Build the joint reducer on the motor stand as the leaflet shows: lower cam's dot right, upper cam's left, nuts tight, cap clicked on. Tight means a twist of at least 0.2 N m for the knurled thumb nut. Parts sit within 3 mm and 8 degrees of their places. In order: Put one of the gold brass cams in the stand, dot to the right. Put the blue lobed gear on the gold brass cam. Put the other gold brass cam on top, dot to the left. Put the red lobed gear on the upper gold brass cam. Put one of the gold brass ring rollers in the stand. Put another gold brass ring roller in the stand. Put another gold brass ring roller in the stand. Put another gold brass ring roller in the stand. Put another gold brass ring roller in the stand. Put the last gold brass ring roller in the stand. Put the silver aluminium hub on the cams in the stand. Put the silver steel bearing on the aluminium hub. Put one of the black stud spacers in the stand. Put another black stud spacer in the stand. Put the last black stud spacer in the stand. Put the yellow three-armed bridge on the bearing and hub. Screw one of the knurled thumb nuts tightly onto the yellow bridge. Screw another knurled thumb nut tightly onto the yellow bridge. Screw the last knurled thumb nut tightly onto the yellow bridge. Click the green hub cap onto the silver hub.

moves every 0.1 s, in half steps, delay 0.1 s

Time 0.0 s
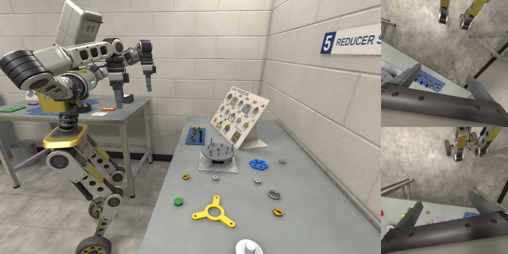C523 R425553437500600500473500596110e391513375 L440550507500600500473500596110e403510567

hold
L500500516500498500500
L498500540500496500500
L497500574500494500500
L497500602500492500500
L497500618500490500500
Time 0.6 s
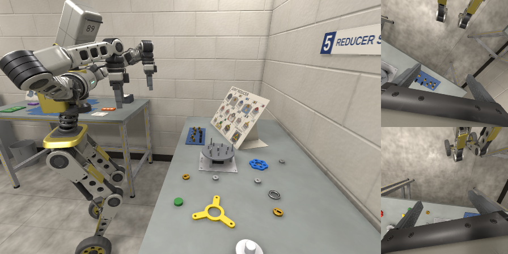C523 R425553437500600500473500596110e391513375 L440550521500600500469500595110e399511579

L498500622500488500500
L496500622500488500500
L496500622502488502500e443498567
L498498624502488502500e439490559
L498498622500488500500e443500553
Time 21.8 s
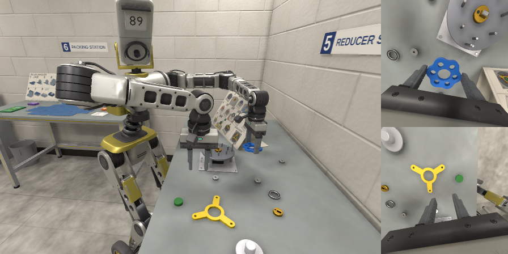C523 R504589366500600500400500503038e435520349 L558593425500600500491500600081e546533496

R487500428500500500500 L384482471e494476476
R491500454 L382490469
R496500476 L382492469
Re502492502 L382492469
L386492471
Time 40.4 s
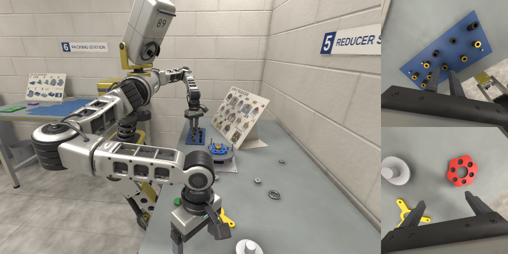C523 R500612316500600500428500431096e432546334 L504613512500600500419500441023e487537579

R487528442
R496524472498498500500e506502500
R500512490
hold
hold
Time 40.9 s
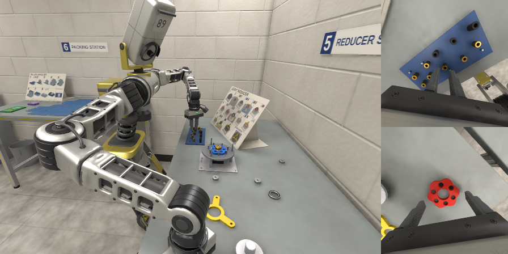C523 R499617308500600500429500429096e433546334 L504613512500600500419500441023e487537579

hold
hold
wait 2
R500512502
R500522504502500500500
R500524502
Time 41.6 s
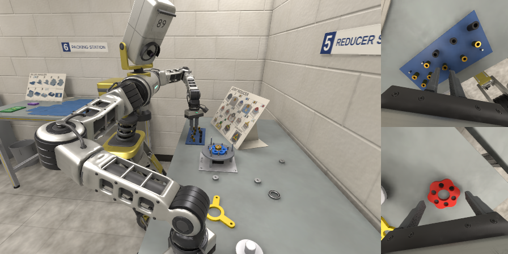C523 R499619308500600500429500429096e434546334 L504613512500600500419500441023e487537579

R500520500
R500512500
hold
hold
R500500500500500500475
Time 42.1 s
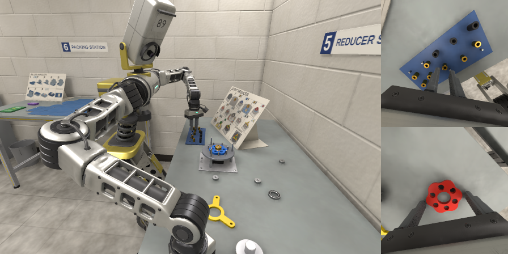C523 R499622308500600500429500429096e435545334 L504613512500600500419500441023e487537579

hold
hold
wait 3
R504480514
R510462534500502500500
R517460568500506500500
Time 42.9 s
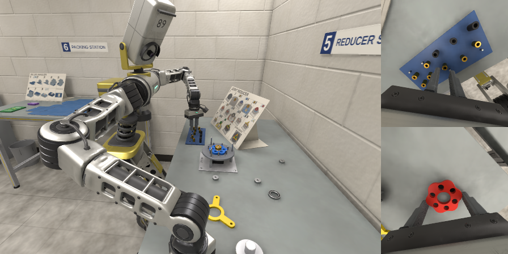C523 R499619310500600500429500429081e433546334 L504613512500600500419500441023e487537579

R523466600500508500500
R529468616500508500500
R529468620500510500500
R529466620502510500500
R530466622502510500500
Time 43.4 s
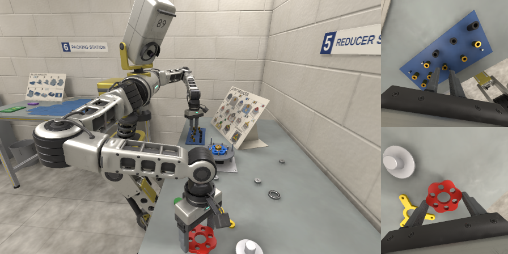C523 R507609342500600500423500436081e436544334 L504613512500600500419500441023e487537579

R530468622502510500500
R529468620502508500500
R529468620502508500500
R529468620500510500500
R530468622500510500500e598456519
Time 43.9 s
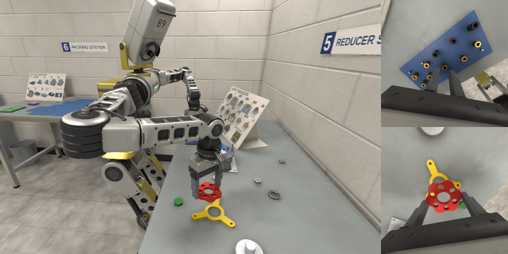C523 R514601371500600500419500442081e455537334 L504613512500600500419500441023e487537579

R529466620502510500500
R529466618502510500500
R529474620502510502500
R532480622502510500500
R532486624502510500500e601464579
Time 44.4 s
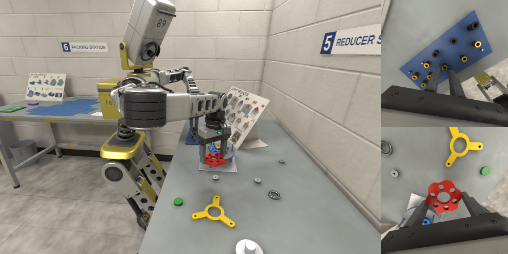C523 R522593404500600500414500450081e485526347 L504613512500600500419500441023e487537579

R530490624500510500500
R531496620500510498500
R527512606502508498500
R521526584502506500500
R513536548
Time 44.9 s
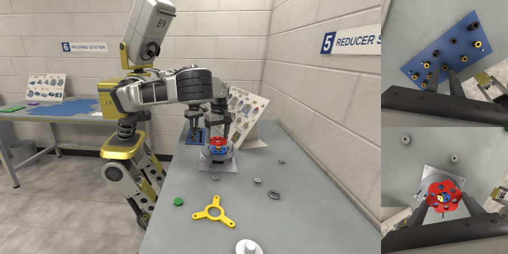C523 R529593435500600500410499457081e506522371 L504613512500600500419500441023e487537579

R506538516
R502524500
R502508498
hold
hold
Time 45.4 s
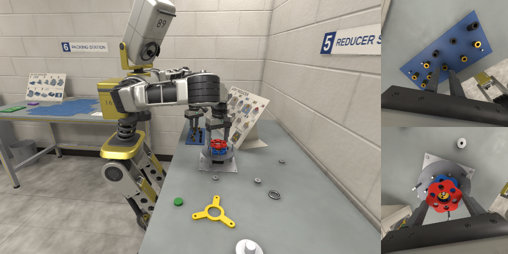C523 R530599439500600500409500458081e508525373 L504613512500600500419500441023e487537579

hold
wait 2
R502508498500502498500 L500512500
R502516498 L500522498
R502516498 L502524498
R500512500 L502520500500500500483
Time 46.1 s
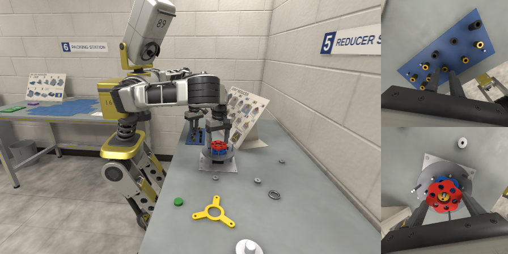C523 R530602439500600500409500459081e508526373 L504617511500600500419500441023e488538578

R500512500
R500516500 L500504500
hold
R500504500
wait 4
R500504500500500500514
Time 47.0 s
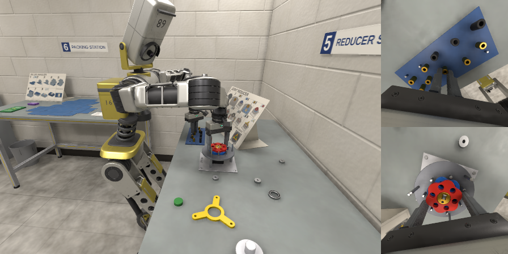C523 R530604439500600500409500459081e508528374 L504618512500600500419500441013e488539578

R500504500500500500505
hold
hold
R500486500e498486502 L500488498
R500464500 L500464496
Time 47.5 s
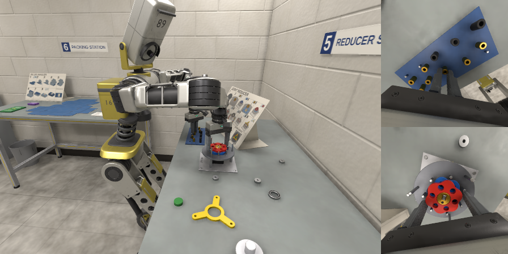C523 R530603439500600500409500459086e508527374 L504616511500600500419500441013e488539578

R504442488 L510446474500502500500e520468482
R512430466 L521440438500506500500
R521440436 L531442410500508500500
R529468410 L535450398500508500500
R535490394 L537454396500508500500
